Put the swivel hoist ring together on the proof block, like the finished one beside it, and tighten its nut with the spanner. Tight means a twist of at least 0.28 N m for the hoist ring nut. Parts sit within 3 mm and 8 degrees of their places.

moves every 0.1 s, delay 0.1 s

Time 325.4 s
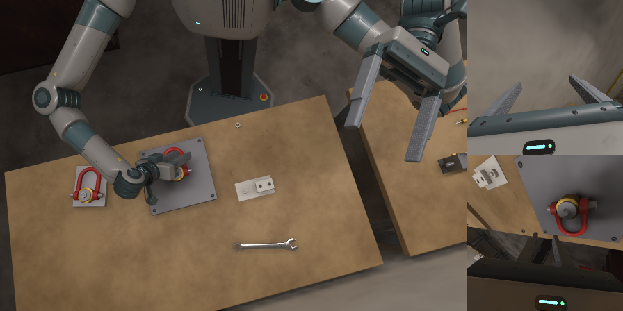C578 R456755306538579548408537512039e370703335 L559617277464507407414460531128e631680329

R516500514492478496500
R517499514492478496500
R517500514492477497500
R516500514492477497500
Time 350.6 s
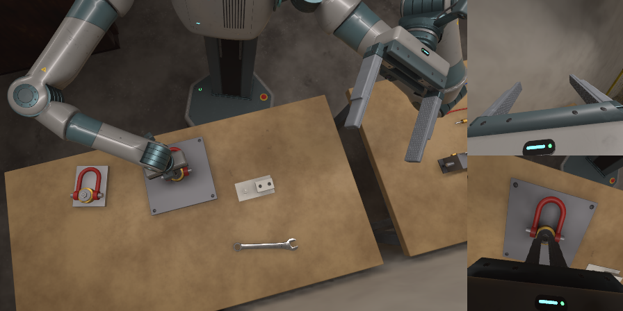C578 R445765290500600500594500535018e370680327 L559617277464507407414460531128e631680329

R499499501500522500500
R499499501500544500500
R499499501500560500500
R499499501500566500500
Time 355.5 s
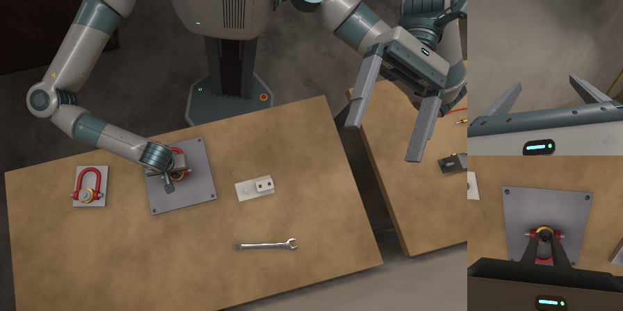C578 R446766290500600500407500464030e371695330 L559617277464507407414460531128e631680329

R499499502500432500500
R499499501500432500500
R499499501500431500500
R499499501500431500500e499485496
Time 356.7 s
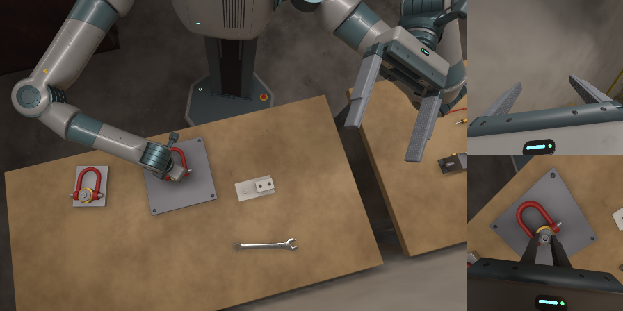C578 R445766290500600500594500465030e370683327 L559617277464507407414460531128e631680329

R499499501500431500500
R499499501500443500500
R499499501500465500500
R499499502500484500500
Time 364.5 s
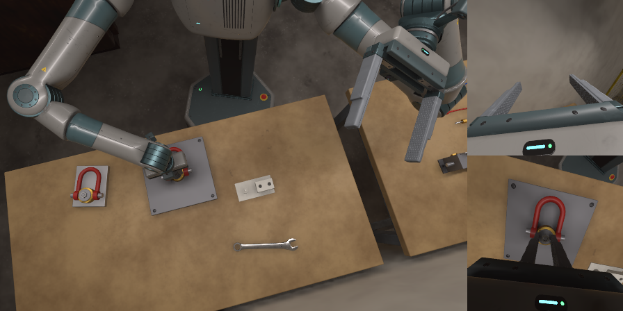C578 R445766290500600500594500534030e371679326 L559617277464507407414460531128e631680329

hold
R499499501500500500470
R499499501
hold
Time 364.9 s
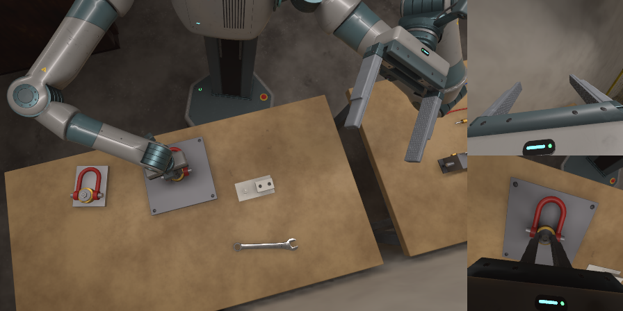C578 R445766290500600500594500535018e371679326 L559617277464507407414460531128e631680329

hold
R499499501500504500500
R499499501500523500500
R499499501500544500500
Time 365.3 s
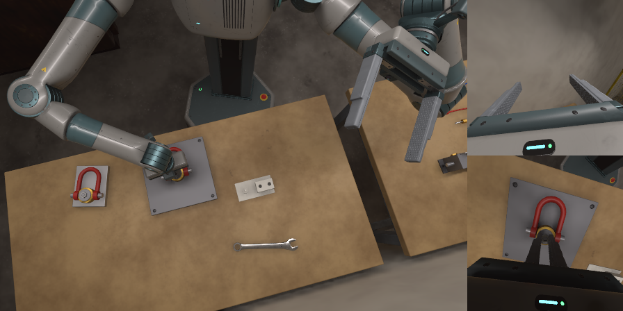C578 R445766290500600500596500528018e371680326 L559617277464507407414460531128e631680329

R499499501500560500500
R499499501500566500500
R499499501500568500500e500509502
R499499501500568500500
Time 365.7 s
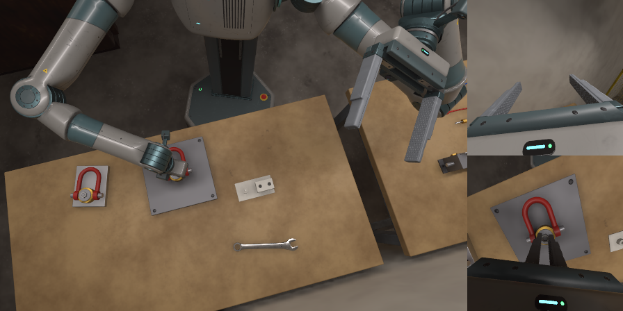C578 R445766290500600501586500449018e371683327 L559617277464507407414460531128e631680329

R499499501499569500500
R499499501499569500500
R499499501499569500500
R499499501500569500500
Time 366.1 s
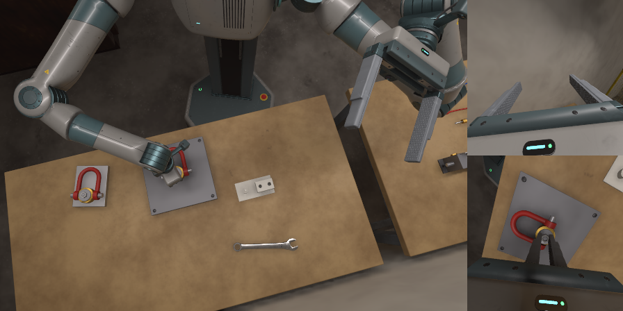C578 R445766290500600500522500403018e370687328 L559617277464507407414460531128e631680329

R499499501500569500500e501510502
R499499501500569500500
R499499501500569500500
R499499501500569500500
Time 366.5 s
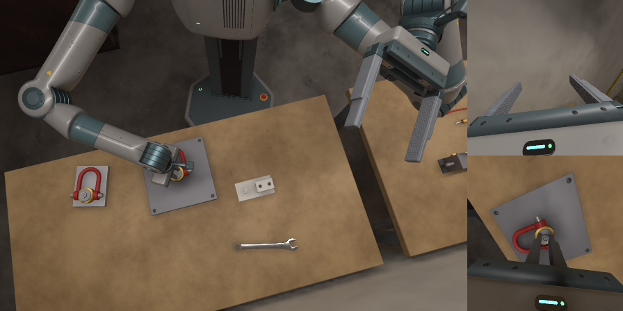C578 R445766290500600500454500411018e370690329 L559617277464507407414460531128e631680329

R499499501500569500500
R499499501500568500500
R499499501500568500500
R499499501500569501500
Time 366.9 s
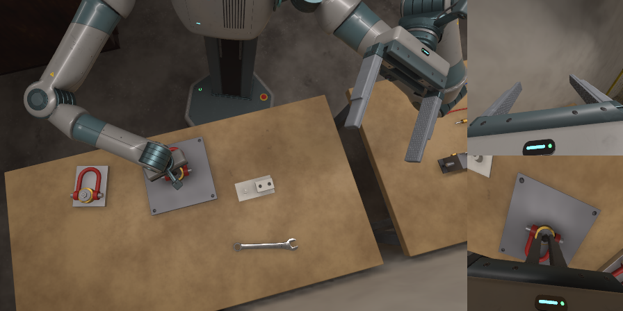C578 R445766290500600500404500472018e370695331 L559617277464507407414460531128e631680329

R499499501500569501500e504512502
R499499501500569500500
R499499501500569500500
R499499501500569500500
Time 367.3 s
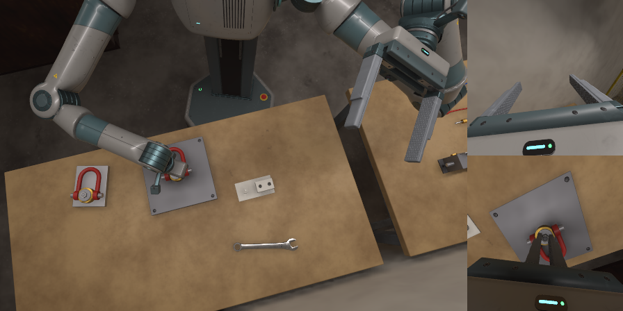C578 R445766290500600500413500550018e371700332 L559617277464507407414460531128e631680329

R499499501500569500500
R499499501500569500500
R499499501500569500500
R499499501500565500500e506514503
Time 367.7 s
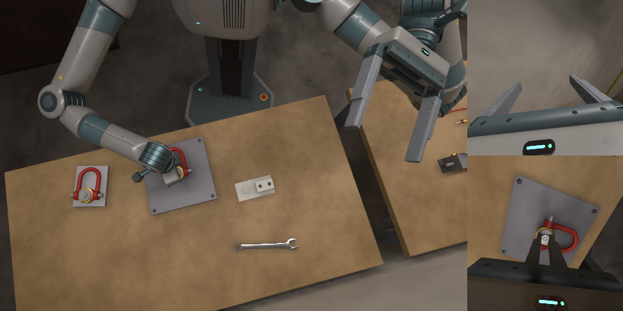C578 R445766290500600500476500597018e373706334 L559617277464507407414460531128e631680329

R499499501500546500500
R499499501500525500500
hold
hold
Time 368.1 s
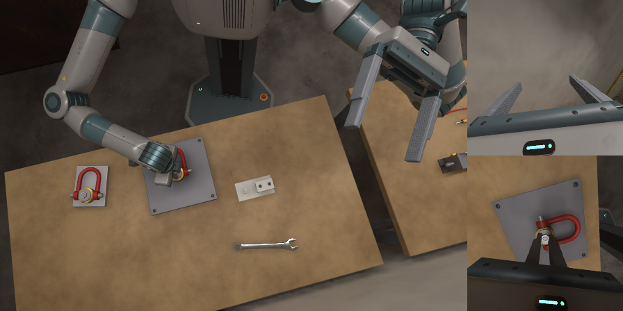C578 R445766290500600500516500599018e374709335 L559617277464507407414460531128e631680329

hold
hold
R499499501500500500512
hold
hold
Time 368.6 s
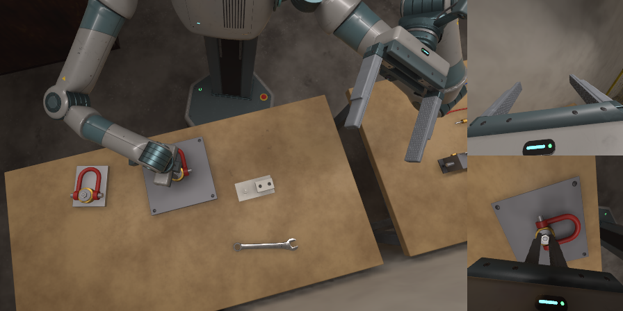C578 R445766290500600500517500599030e374708335 L559617277464507407414460531128e631680329

hold
R499499502500488500500
R499499501500466500500
R499499501500447500500
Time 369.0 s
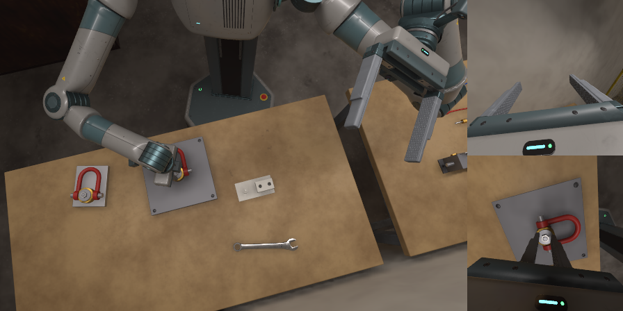C578 R445766290500600500495500600030e373707334 L559617277464507407414460531128e631680329

R499499501500436500500
R500499501500433500500
R500499501500431500500
R500499501500431500500
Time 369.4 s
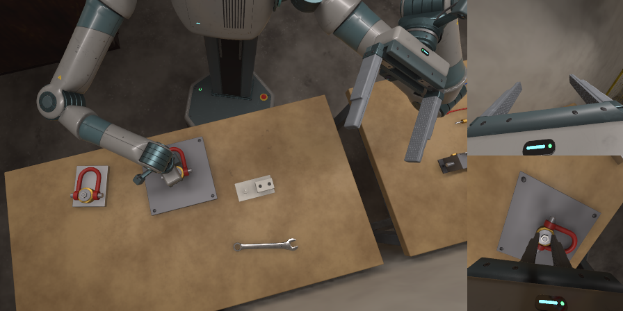C578 R445766290500600500433500574030e372702333 L559617277464507407414460531128e631680329

R499499501500431500500
R499499501500431499500e497483495
R499499501500431499500
R499499501500432499500
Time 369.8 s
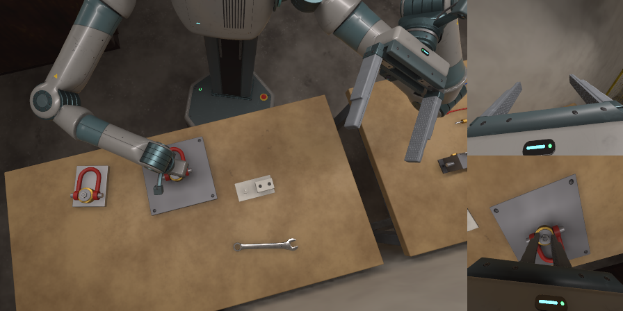C578 R445766290500600500400500503030e371697331 L559617277464507407414460531128e631680329

R499499502500432500500
R499499501500432500500
R499499501500431500500
R499499501500431500500
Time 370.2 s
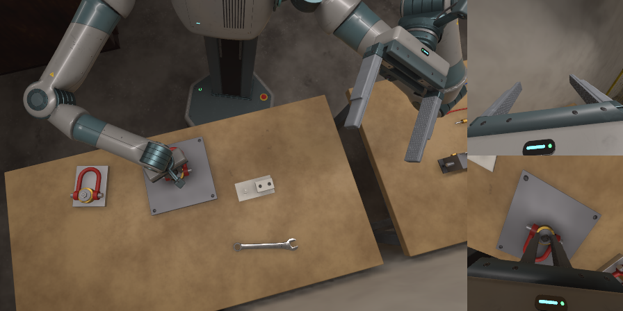C578 R445766290500600500428500430030e370692330 L559617277464507407414460531128e631680329

R499499501500431500500e500485495
R500499501500431499500
R499499501500431500500
R499499501500431500500
